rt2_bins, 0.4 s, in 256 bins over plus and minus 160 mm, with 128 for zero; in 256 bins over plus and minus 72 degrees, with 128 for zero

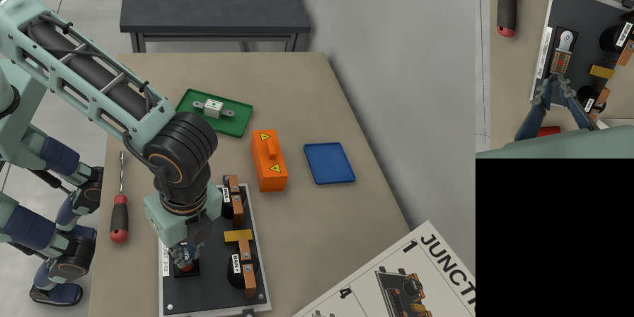R 519 -346 71, 0 0 -100, 78 62 0, 16. Camera 555 -621 674, 7 63 -77, 100 0 9

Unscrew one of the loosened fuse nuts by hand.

0 129 128 137 128 128 125 225
